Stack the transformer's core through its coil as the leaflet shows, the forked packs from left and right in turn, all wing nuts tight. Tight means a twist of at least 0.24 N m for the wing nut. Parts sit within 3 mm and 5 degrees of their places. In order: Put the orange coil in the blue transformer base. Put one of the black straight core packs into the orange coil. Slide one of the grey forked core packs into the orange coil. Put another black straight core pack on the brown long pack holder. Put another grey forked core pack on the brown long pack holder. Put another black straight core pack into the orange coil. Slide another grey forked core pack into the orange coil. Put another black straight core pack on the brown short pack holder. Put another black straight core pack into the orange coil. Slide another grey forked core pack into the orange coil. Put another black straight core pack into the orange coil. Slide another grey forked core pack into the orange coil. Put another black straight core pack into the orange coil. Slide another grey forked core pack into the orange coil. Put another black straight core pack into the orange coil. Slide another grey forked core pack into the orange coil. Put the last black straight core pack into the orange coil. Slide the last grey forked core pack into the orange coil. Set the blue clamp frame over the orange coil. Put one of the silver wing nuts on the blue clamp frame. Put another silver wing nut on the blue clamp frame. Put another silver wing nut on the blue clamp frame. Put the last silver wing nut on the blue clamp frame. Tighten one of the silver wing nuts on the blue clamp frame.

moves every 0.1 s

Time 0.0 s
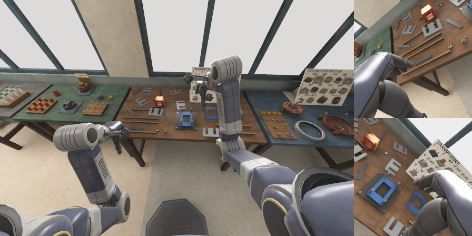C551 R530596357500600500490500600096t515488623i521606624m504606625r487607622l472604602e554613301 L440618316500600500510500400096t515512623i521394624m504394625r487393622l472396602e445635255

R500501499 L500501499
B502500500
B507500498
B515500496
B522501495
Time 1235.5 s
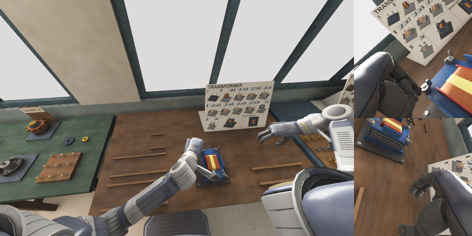C549 R613630325500600500403500526060t515509624i524584625m506585625r490540566l479539560e618595252 L527641321519593532467537413000t521456580i518459622m506456574r490460566l478461560e444636248

hold
Li497486504
Li497485504
Li497484505
hold
Li497483505
Li496480505
hold
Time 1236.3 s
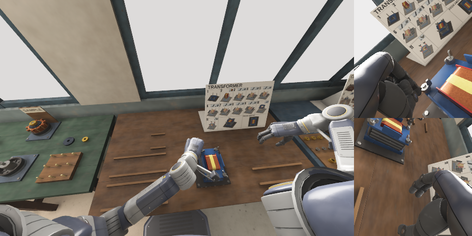C549 R613630325500600500403500526060t515509624i524584625m506585625r490540566l479539560e618595252 L527641321519593532467537413000t521456580i518459622m506456574r490460566l478461560e445636248

Li496478506
L500501505i495476506
L500501506i496477505
L500501506i495476506
L500501507i495475506
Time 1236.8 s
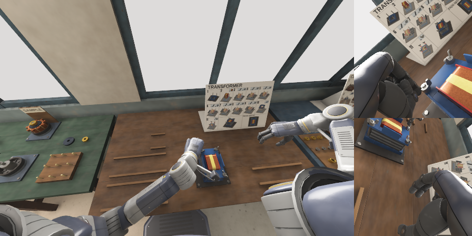C549 R614632320500600500403500526060t515509624i524584625m506585625r490540566l479539560e618597248 L528643317519593532467537413000t521456580i518458622m506456574r490460566l478461560e445638245

L500501507i495474506
L499502508i495472506
Li495471507
L499501509
Li494469506
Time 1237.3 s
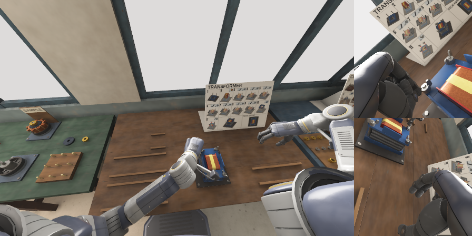C549 R614632321500600500403500526060t515509624i524584625m506585625r490540566l479539560e618597248 L528643318520593532466537413000t521456580i519460621m506456574r490460566l478461560e445638246

L500501510i494467507
hold
hold
Li494466507
Li494465507
hold
Li494464507
hold
Li494463507
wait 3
L499501510
L499501511
hold
L499502512
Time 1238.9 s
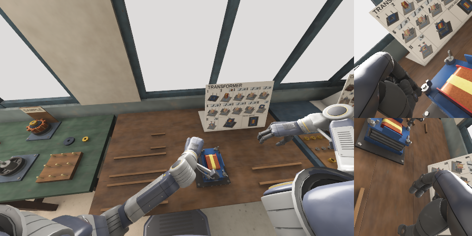C549 R614632321500600500403500526060t515509624i524584625m506585625r490540566l479539560e618597248 L528643318520593532466537413000t521456580i519461621m506456574r490460566l478461560e445638247

hold
L499501513
hold
L499501513i493463507
L499501513i493460508
hold
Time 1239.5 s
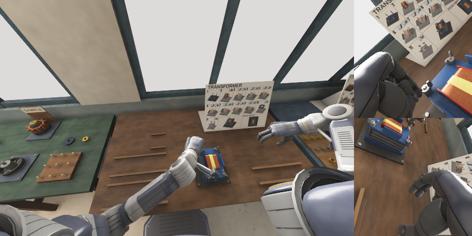C549 R614632321500600500403500526060t515509624i524584625m506585625r490540566l479539560e618597248 L528643319520593531466537413000t521457580i519463620m506456574r490460566l478461560e445638247

Li493460508
hold
L499502511
Li492458510
hold
hold
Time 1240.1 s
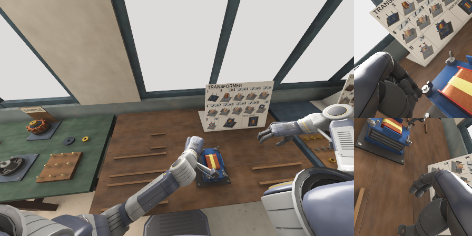C549 R614632321500600500403500526060t515509624i524584625m506585625r490540566l479539560e618597248 L529643319520593532466537413000t521456580i520464618m506456574r490460566l478461560e445638247

L497502506i493459510
L495501501
L494501498i493461509
L493501498i494467507
L494498501
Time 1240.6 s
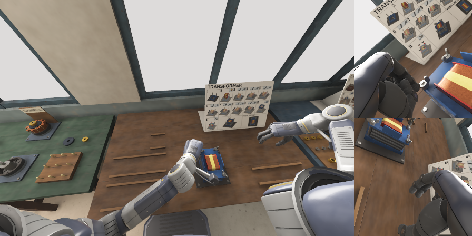C549 R614632320500600500403500526060t515509624i524584625m506585625r490540566l479539560e618598248 L527643315520593532466537413000t521456580i517448624m506456574r490460566l478461560e444638242

L495495505i496476504
L496490506i496480504
L497487505i496482504
L501491501500503500500i497486503
L506494494500508500500i501511499
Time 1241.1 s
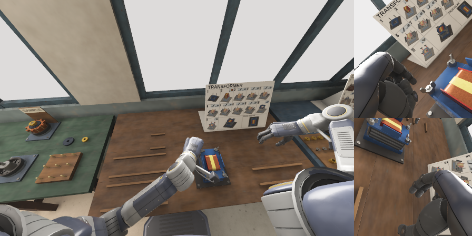C550 R613630325500600499403500526060t515509624i524584625m506585625r490540566l479539560e617595251 L526636319521593532464537414000t521456580i514432628m506456575r490460566l478461560e444636247

L509497488501511500500i503517497
L511499483500514499500i502516497
L512500482500516499500
L512501483500516500500i500503499
L513502484500515500500
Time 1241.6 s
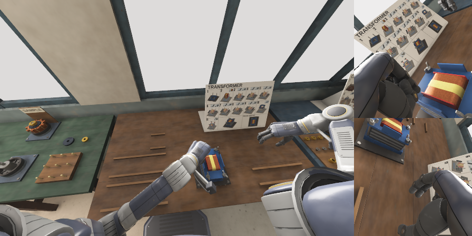C550 R613630325500600500403500526060t515509624i524584625m506585625r490540566l479539560e617595251 L533635311529592525442538427000t521456580i517453624m506456575r490460566l478461560e443636245

L513502485500516500500i500499500
L513502484500516500500
L513502483500516499500i500498501
L513502484500516499500i500498501
L513502485500516500500
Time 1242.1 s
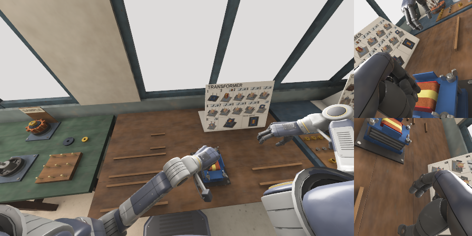C550 R613630325500600500403500526060t515509624i524584625m506585625r490540566l479539560e617595251 L541636302535592516423538448000t521456580i518453624m506456575r490460566l478461560e443636246

L513502485500516500500
L512502485500515499500
L510501487500512499500
L507501490500509500500
hold
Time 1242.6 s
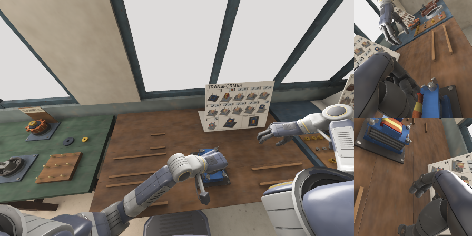C550 R613630325500600500403500526060t515509624i524584625m506585625r490540566l479539560e617595251 L547637295538592507414538467000t521456580i518452625m506456575r490460566l478461560e444636251

L500500498
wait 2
L499501498
L500503496500501500500
L501504495
L501505495500501500500
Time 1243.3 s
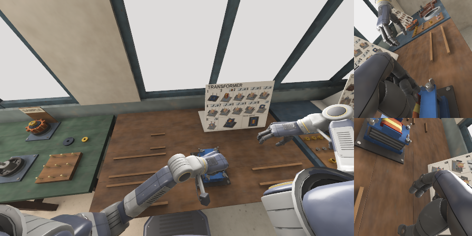C550 R613630325500600500403500526060t515509624i524584625m506585625r490540566l479539560e617595251 L548637294538592507413538468000t521456580i518452625m506456575r490460566l478461560e444636251

L500506497
L500506498
L499506499
L499506499
L500506500
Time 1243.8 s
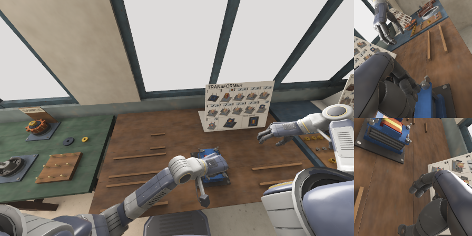C550 R613630325500600500403500526060t515509624i524584625m506585625r490540566l479539560e617595251 L548640294538592507413538468000t521456580i518452625m506456575r490460566l478461560e444636250

L501504500
L501502500
L501501501
L502501501
hold
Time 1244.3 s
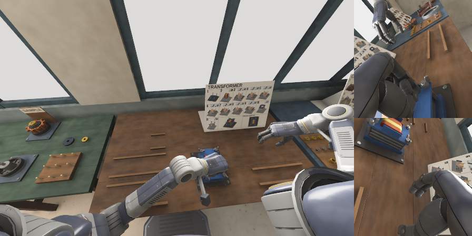C550 R613630325500600500403500526060t515509624i524584625m506585625r490540566l479539560e617595251 L549641294538592506413538468000t521456580i518454624m506456575r490460566l478461560e444636251

L502501500i499497501
L502501501
L502501501i499495502
L501501501500500500500
L502501501i498493502
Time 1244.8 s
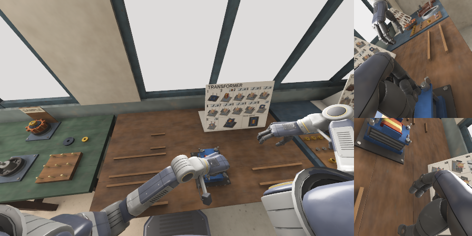C550 R613630325500600500403500526060t515509624i524584625m506585625r490540566l479539560e617595252 L550641295538592506413538468000t521456580i518457623m506456575r490460566l478461560e445635252

L502501501
L503501501i498490503
L504501501i498489504
L504501501i497487504
L504501501i497486505
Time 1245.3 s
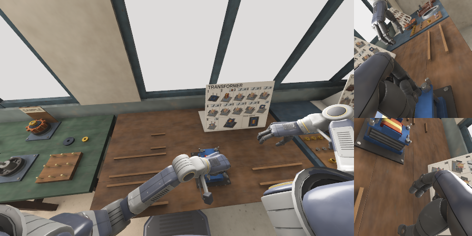C549 R613630325500600500403500526060t515509624i524584625m506585625r490540566l479539560e618595252 L551641295538592506413538468000t521457581i519461621m506456575r490460566l478461560e445635254

L504501501i497487505
L505501502i497485506
L505501502
L505501502i496483506
Li496480507
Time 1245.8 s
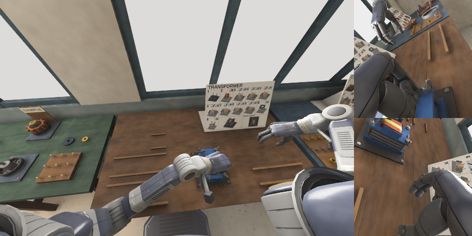C549 R613630325500600500403500526060t515509624i524584625m506585625r490540566l479539560e618595252 L552641296537593506413537468000t521457581i519463620m506456575r490460566l478461560e446635255

Li496478507
Li495476507
Li495474508
Li495474508
Li495473508
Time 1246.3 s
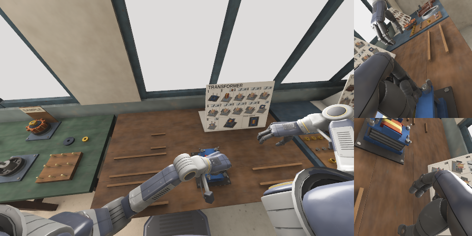C549 R613630325500600500403500526060t515509624i524584625m506585625r490540566l479539560e618595252 L552641296537593506413537468000t521457581i519462620m506456575r490460566l478461560e446635256

Li494470508
Li494468508
Li493464508
Li493464508
L506502502
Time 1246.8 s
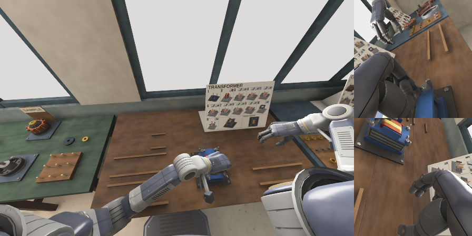C549 R614626324500600500403501526060t515509624i524584625m506585625r490540566l479539560e619592251 L553638295537593506413537468000t521456580i519460621m506456575r490460566l478461560e447632255

L507502503i494464507
L507502503i493463507
L508502503
L509503504i493462507
L509503504i493461507
L509503504
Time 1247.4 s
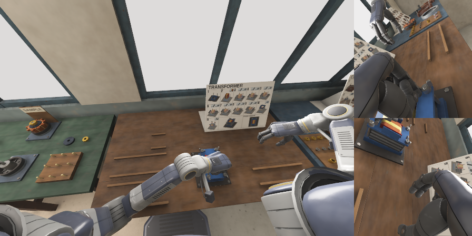C549 R614626324501600500403501526060t515509624i524584625m506585625r490540566l479539560e620592251 L554638295537593506413537468000t521457580i519462621m506456575r490460566l478461560e448632256

L509503504
hold
hold
hold
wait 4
L503503502
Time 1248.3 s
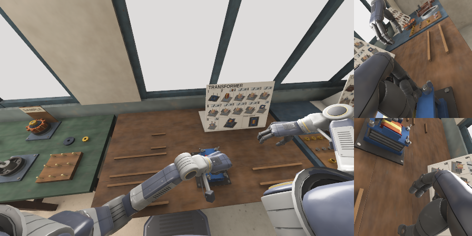C549 R614626324501600500403501526060t515509624i524584625m506585625r490540566l479539560e620592251 L554638295537593506413537469000t521457580i519462621m506456575r490460566l478461560e448632256

L497503500i493460508
L492503499i493461507
L491502499i494462505
L495499501
L499496503i495473502
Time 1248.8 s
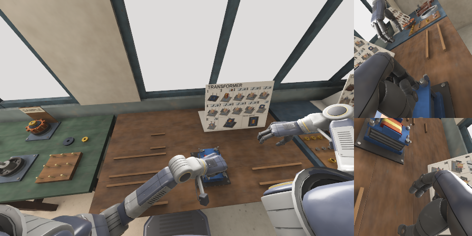C549 R613629325500600500403500526060t515509624i524584625m506585625r490540566l479539560e618595252 L548641294537593505413537468000t521456580i516445627m506456575r490460566l478461560e444636250

L501491504i496476501
L501488502i496478501
L498489501501502499500i496479501
L494493500500506499500i498490501
L486497500500510500500i502516498
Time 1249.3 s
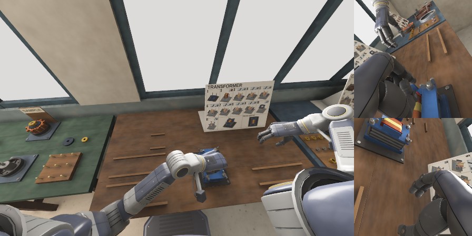C550 R613630325500600499403500526060t515509624i524584625m506585625r490540566l479539560e617595251 L546636295538592504411537474000t521456580i514431629m506456575r490460566l478461560e444635252

L481500499500513500500i503520497
L480501499500515499500i503517496
L480501499500516499500i501509498
L480501499500516500500e494498512
L480501499500515500500i500502499
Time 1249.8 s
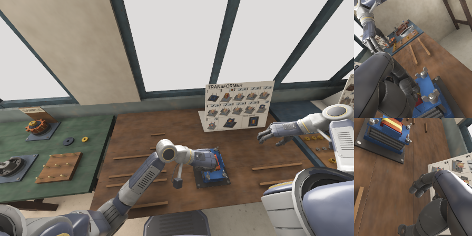C550 R613630325500600500403500526060t515509624i524584625m506585625r490540566l479539560e617595251 L535636294538592493408538500000t521456580i517452625m506456575r490460566l478461560e442635254

L482502499500513500500i500501500
L487501499500509500500
L493501499500505500500
L498501499
hold
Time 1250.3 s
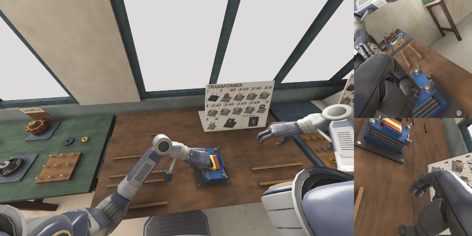C550 R613630325500600500403500526060t515509624i524584625m506585625r490540566l479539560e617595251 L531637294538592489408539511000t521456580i517452625m506456575r490460566l478461560e440634256

hold
L499501499
L499503499500500501500
L498505499
L498506498500500501500
L499507498
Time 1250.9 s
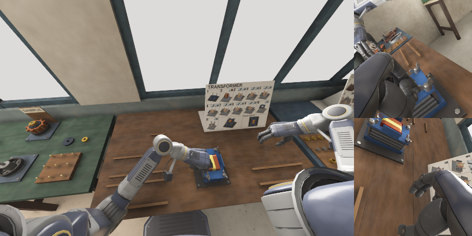C550 R613630325500600500403500526060t515509624i524584625m506585625r490540566l479539560e617595251 L530638294536592489408537511000t521456580i517452625m506456575r490460566l478461560e440635256

L499507499
L499506499
L500506499
L500506499
L501503500
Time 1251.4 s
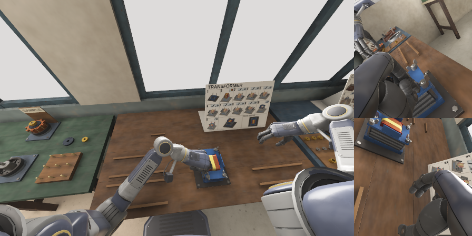C550 R613630325500600500403500526060t515509624i524584625m506585625r490540566l479539560e617595251 L531641294536593489408537511000t521456580i517452625m506456575r490460566l478461560e441635254

L502501500
L502501499
L501501498
L502501499
L503501499
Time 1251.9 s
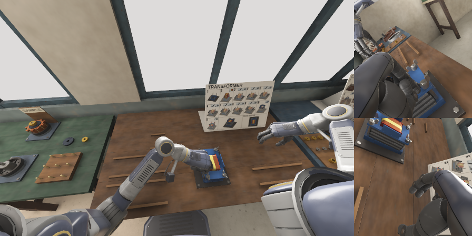C550 R613630325500600500403500526060t515509624i524584625m506585625r490540566l479539560e617595251 L532641294536593489408537511000t521456580i518454624m506456575r490460566l478461560e441635255

L502501499i500497501
L502501499i499495502
L503501499
L503501498
L503501498
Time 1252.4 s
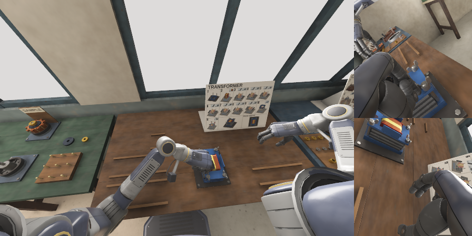C550 R613630325500600500403500526060t515509624i524584625m506585625r490540566l479539560e618595251 L533641294536593489408537511000t521456580i518458623m506456575r490460566l478461560e441634256

L504501498
L504501498i498489504
L505501498i498488504
L505501498i498486505
L505502498
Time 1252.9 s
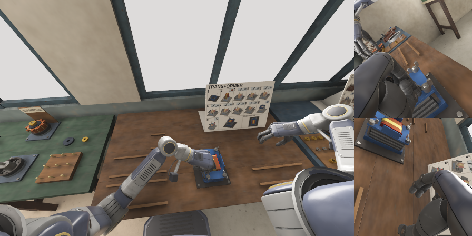C550 R613630325500600500403500526060t515509624i524584625m506585625r490540566l479539560e618595251 L535641294536593489408537511000t521456580i519460621m506456575r490460566l478461560e442634258

L505502497
L505502497i497481506
L506502497i496480506
L506502497i496478506
L506502497i495477507
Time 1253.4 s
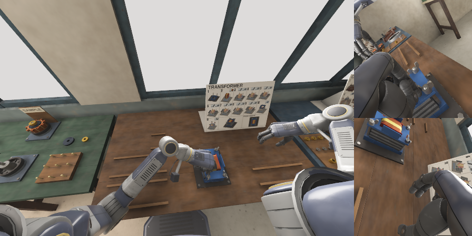C550 R613630325500600500403500526060t515509624i524584625m506585625r490540566l479539560e618595251 L536641294536593489408537511000t521457580i519461621m506456575r490460566l478461560e442634258

L507502497i495475507
hold
Li495472507
L505502497
hold
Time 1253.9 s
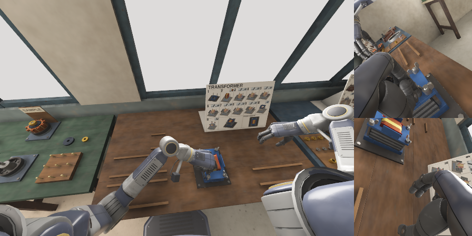C550 R613630325500600500403501526060t515509624i524584625m506585625r490540566l479539560e618595251 L536641294536593489408537511000t521457580i519461621m506456575r490460566l478461560e442634259

Li495472507
hold
Li495471507
Li494470507
Li494469507
Li494466507
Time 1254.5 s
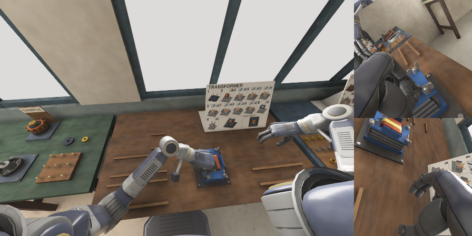C550 R613630325500600500403501526060t515509624i524584625m506585625r490540566l479539560e618595251 L536641294536593489408537511000t521457581i519460621m506456575r490460566l478461560e442634259

L506502497500503500500i494464507
L507502496500507500500
L508502496500510499500i494463506
L508502495500511499500
L509502494500511500500i493462506
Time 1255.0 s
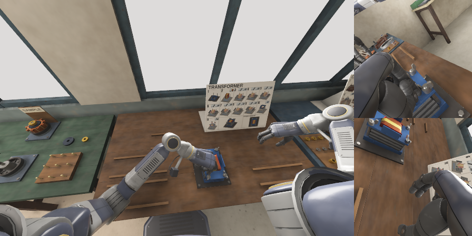C549 R614627324501600499403501526060t515509624i524584625m506585625r490540566l479539560e619592250 L537638293534593484410537523000t521457580i518459622m506456575r490460566l478461560e444629264

L509502494500511500500
L509502493500511499500
L509502493499511499500
L510502493499512500500
L510502492500512500500
